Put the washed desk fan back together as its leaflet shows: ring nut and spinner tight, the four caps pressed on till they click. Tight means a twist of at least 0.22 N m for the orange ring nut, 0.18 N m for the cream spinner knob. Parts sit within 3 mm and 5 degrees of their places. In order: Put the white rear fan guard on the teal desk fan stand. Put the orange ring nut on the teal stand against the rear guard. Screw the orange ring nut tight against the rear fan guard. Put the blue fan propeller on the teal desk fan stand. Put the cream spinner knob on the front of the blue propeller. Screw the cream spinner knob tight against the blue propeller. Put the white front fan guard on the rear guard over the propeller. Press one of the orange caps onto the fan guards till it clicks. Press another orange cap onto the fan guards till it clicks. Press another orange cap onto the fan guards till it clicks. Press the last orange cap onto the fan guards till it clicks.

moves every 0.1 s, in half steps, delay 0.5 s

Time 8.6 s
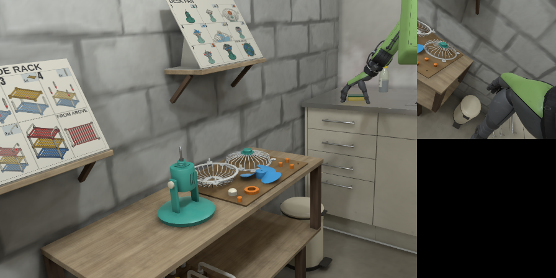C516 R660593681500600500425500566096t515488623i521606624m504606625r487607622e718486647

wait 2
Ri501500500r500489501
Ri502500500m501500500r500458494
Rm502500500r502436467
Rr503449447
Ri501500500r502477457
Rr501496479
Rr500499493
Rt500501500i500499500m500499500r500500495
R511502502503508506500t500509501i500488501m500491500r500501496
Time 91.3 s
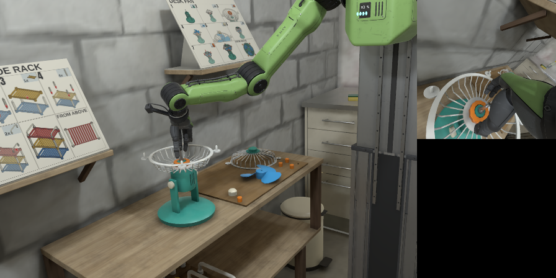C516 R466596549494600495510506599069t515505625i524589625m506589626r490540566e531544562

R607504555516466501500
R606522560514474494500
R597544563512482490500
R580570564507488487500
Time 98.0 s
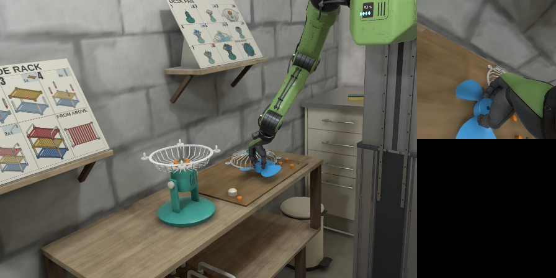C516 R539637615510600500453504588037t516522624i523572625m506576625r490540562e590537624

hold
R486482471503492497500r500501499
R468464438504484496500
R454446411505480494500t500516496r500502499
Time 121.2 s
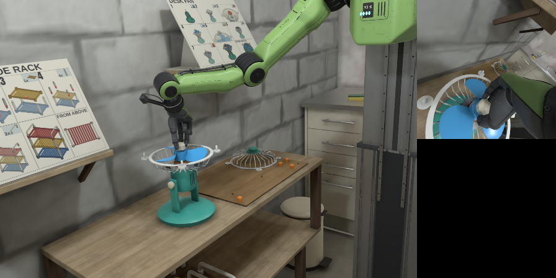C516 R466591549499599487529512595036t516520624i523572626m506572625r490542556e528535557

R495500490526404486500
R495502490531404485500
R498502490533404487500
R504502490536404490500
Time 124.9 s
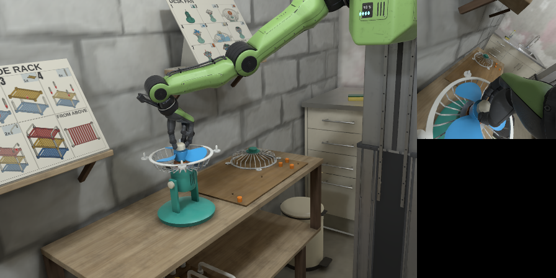C516 R466592550492600497566507575025t516526624i524566625m506567625r490543556e522526549

R499500504489406500500t499492500i499511499m500508500r500499505
R497500503493406510500i499507500r500499508
R500502500498406514500i500502500
R500500497502406515500r500500504
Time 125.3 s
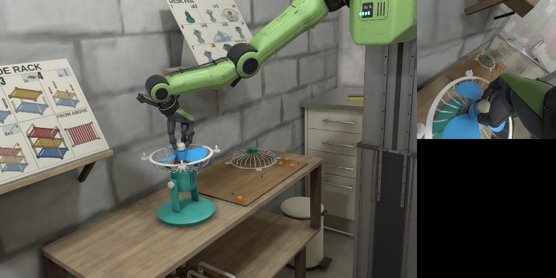C516 R466591549495600494558508581030t517524624i524569626m506569625r490542556e524528551

R500498494507404507500r500500502
R497500492518400495500
R495500490526400486500r500500501
R497502489531402485500
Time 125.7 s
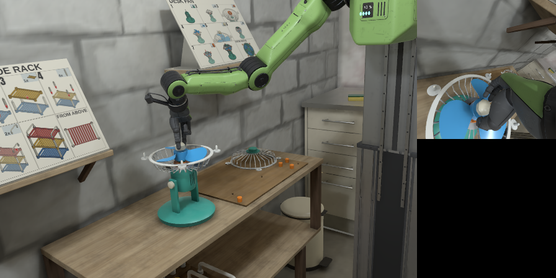C516 R466592550501599485497515599047t515516624i523579625m506578625r490540561e534541564

R500502489533402487500
R503502491538402492500
R504500493530424495500
R501502496515462498500
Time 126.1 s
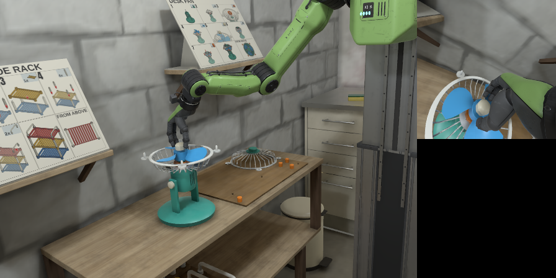C516 R466591550504599490440510579048t515515624i524579626m506578625r490540565e542546577

R500502497
hold
R501500499500500500500
hold
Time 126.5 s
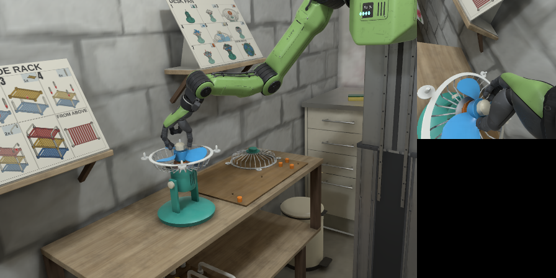C516 R466592549511597520402506521048t515515624i524579626m506578625r490540566e545547580

hold
R500502500t500509500i500491500m500492500
R500502500499504499500t500512500i500488500m500488500
R499500501493518499500t500512500i500488500m500488500
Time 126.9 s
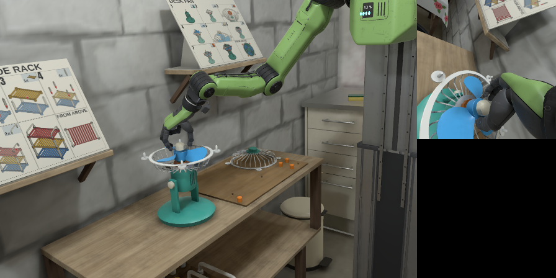C516 R466592549505595532400507495048t515515624i524579626m506578625r490540566e546548581

R499498501485538502500t500510500i500494500m500495500
R499498507475564504500t500501499i500498499m500498499
R500500508468586508500t501509497i499495498m500495497r500500498
R502500510467596513500t502515495i498491497m500491496r500500497
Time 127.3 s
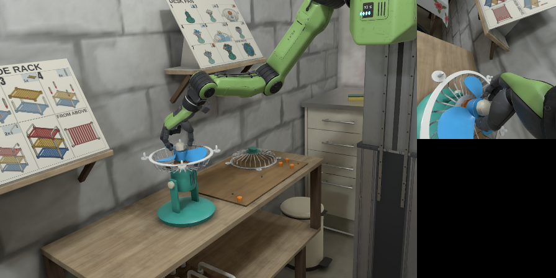C516 R466592549505595532400507495045t515517624i524577626m506576625r490540566e546548581

R503498508469598515500t502517495m500490497
R506498508474598514500t502518495i499490498m500489497r500500497
R506498505479600508500r500500497
R504500501490600496500m500491498
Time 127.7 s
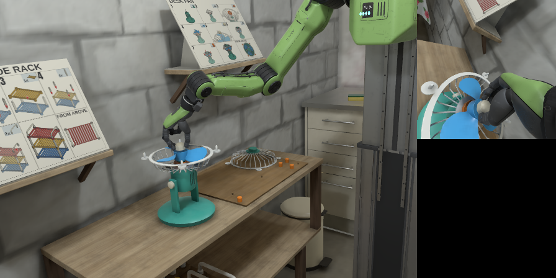C516 R466592549511597519403507521028t515526625i524568626m506569626r490540566e544547579

R501500499497598486500r500500497
R501498496502592486500
R501498496505588488500
R501500496510590495500t499519494r500501498
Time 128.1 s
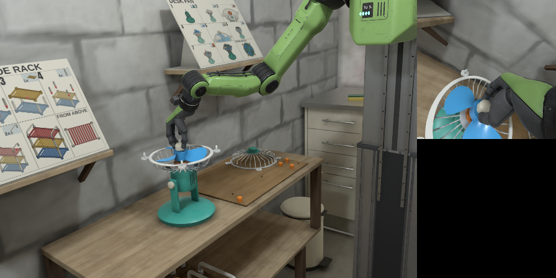C516 R466592549504599490439510579026t516526624i524567625m506567624r490540563e542546576

R504500493514592505500
R504498493513568509500
Rr500501499
R501500499501506501500
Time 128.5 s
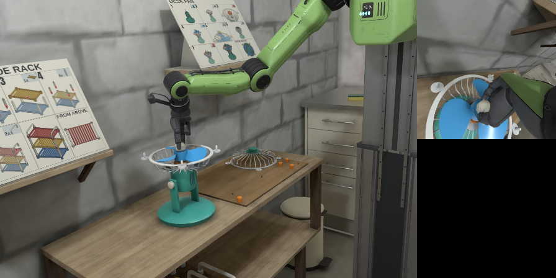C516 R466592550501599485498515599025t517526624i524566625m507566624r490540559e532539562

hold
Rr500501499
Rt500517495i498492497m499492497
Rt500508498i499496499m500496499
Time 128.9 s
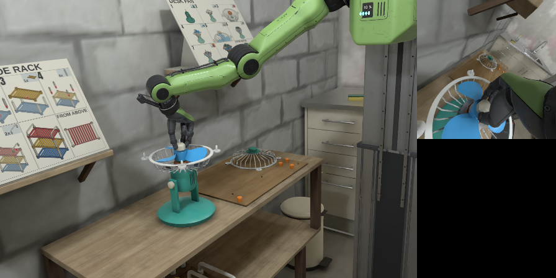C516 R466592549493600496562508578025t516526624i525566626m507567625r490541557e523527550

R501498499500500500500t500499500i500501500m501500500r500499501
R501498499497488497500t500498500i500502500m501502500
R500498500493466496500t500497500i500503500m500503500
R497498503487440496500t499496500i500503500m500504500
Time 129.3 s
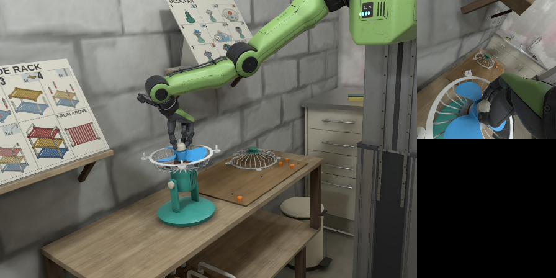C516 R466592549493600497564507576025t516526624i525566626m507567625r490542556e523526550

R496500504486420498500t499491500i500510500m499509500r500499503
R499500504489410503500t499493500r500499505
R500502503493408510500i499506500r500498506
R501500499498408514500m500502500r500499506
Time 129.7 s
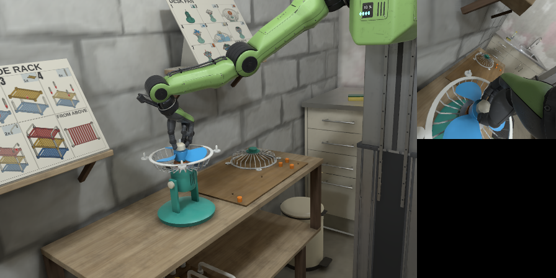C516 R467592549494600496562507578029t517524624i525568626m507568625r490542556e523527550

R500500497502406513500
R500500494509402505500
R495500493518402495500r500500501
R495500490525402488500
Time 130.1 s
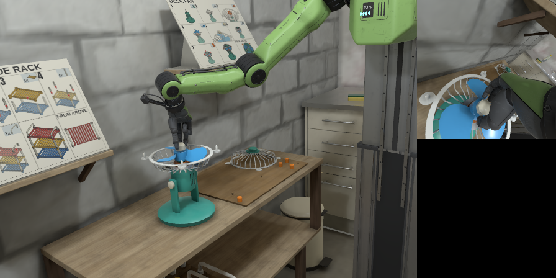C516 R466591549500599486514514598045t516517624i525577626m506576625r490541559e531538560

R497502489531402485500r500500501
R500502489533402487500
R503502491536402490500
R504502493531420496500
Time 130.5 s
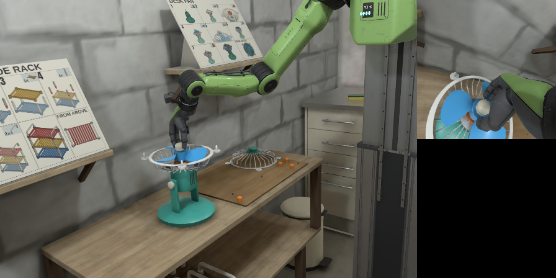C516 R467592550502599487455513588048t515516624i524578626m506578625r490540565e541546575

R503502494517458499500
hold
hold
hold
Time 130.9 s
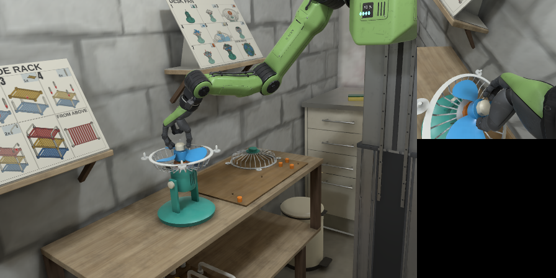C516 R466591549512599511407507537048t515515624i524578626m506578625r490540566e544547579

Rt500507500i500492499m500493500
R501502501499504499500t500512500i500487499m500488500
R500500503493518499500i500488500m500488500
R497500503486538501500t500510500i500490500m500490500
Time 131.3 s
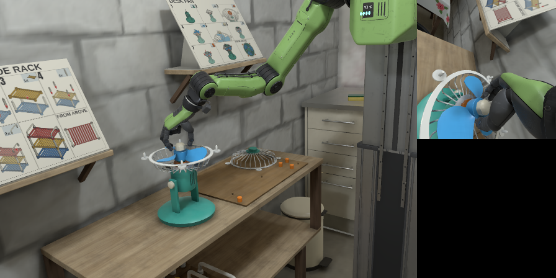C516 R466592549504594533400507493048t515515624i524578626m506578625r490540566e546548581

R497498506475564504500t500499500i499500500m500499499
R500498508468586508500t501507498i499499499m500497498r500500498
R505500510467596513500t502515496i499496498m500494497r500500497
R505500510468598514500t503518495i499492498m499491497
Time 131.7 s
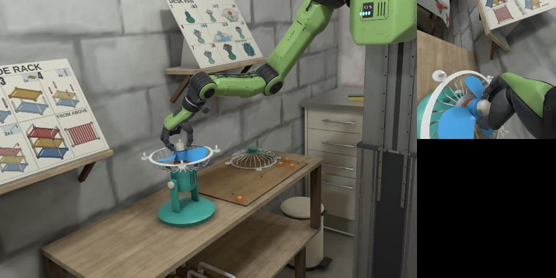C516 R466592549505595532400507495036t515521624i524572625m506572625r490540566e546548581

R505500507474598514500t502518495i499489497m499488497r500500497
R504500504481598509500r500500497
R503498503489598498500t501515496i499491498m500491498
R501500501495598487500t501517495r500500497
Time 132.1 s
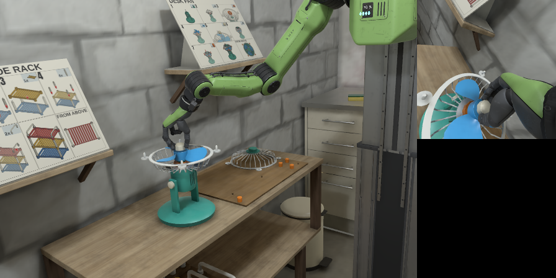C516 R466592549512599512407507536029t515525624i524568626m506569625r490540566e543547579

R501498499501592484500t501519494i498491497m500491497
R501498496505584486500i498492498r500501497
R501498496508584494500i498491498
R503498494513588504500
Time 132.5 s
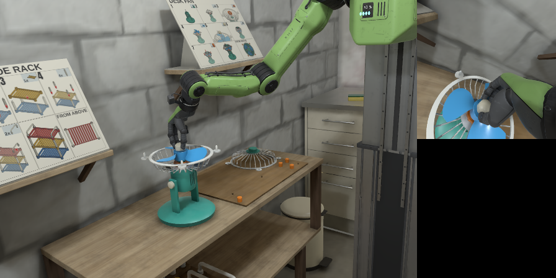C516 R466592549501599487452512587026t516526624i524567625m506567625r490540562e541546574

R503498494513570507500r500501498
R503498497507536504500
hold
Rt500518495i499489497r500502499
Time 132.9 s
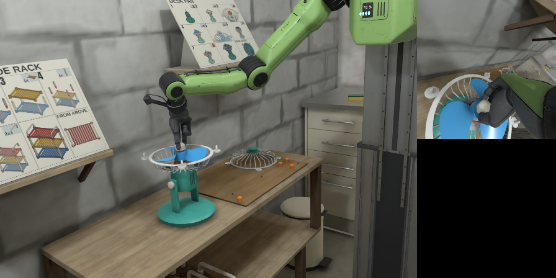C516 R466592550501599486519514597026t516526624i524567625m506567625r490540559e530537559

hold
R501498499500500500500t500509498i499495499m500495499r500501500
R501498499500502500500t500501500i499500500m500500501r500499501
R500498500499492499500t500499500i499502500m500502500
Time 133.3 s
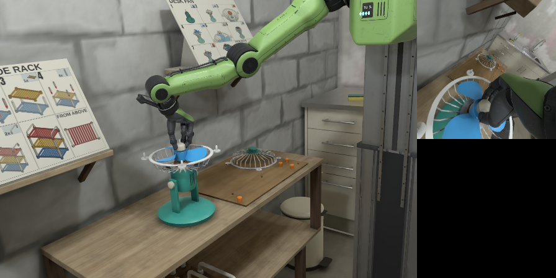C516 R466592549494600495562508578025t516527624i524568626m506567625r490542556e523527550

R500498500494472497500t500498500i500503500m500503500r500499500
R499498501490448496500t500496500i500504500m500504499
R497500503489426498500t500492500i500508500m500508500r500499502
R499500504489412503500t499492500i500508499m500508499r500499505
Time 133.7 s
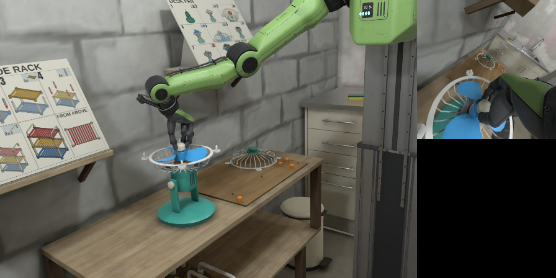C516 R466592549494600495562508578026t516526624i525567626m506567625r490544555e523526550

R500502503493406510500t499494500i500505499m500506500r500498506
R501500499498404514500r500499506
R500498497502404515500r500499505
R500500494509402508500t500499500r500500504
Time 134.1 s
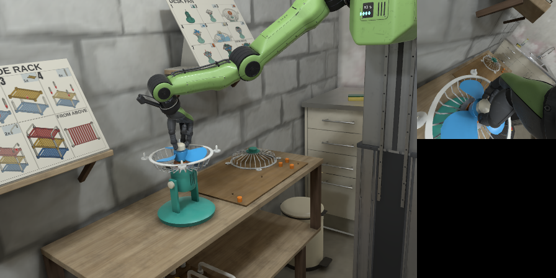C516 R466592549497599490546510588032t516524624i524572626m506571626r490542556e525531553

R497500492517402494500
R495500490525404485500
R495502490531404485500
R500502489533404487500
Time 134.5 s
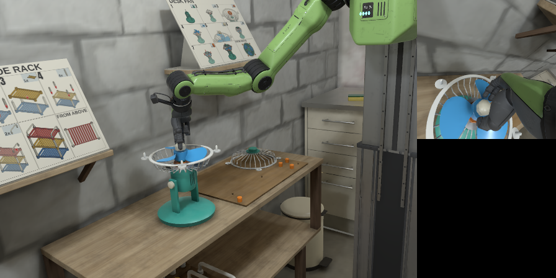C516 R466592550501599485489515598047t515516624i524579625m506578625r490540561e537543568

R504502490535404492500
R504502493531422496500
R503502497517458499500
R500500497
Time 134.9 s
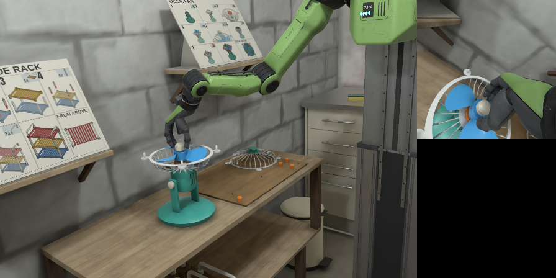C516 R466591549510600499421508561048t515515624i524578625m506578625r490540566e542546577

hold
hold
R501502499t500507500i500493500m501492500
R501502499499504499500t500512500i500488500m501488500
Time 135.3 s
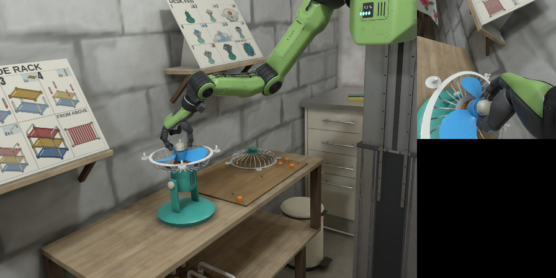C516 R466592549507595529400507501048t515515624i524578625m506578625r490540566e546548581

R500500500493518499500t500512500m500488500
R497500503485538502500t500510500i500489500
R497498506475566504500t500500499i499501500m500498499
R500498508468586508500t502507498i499500499m500496498r500500498
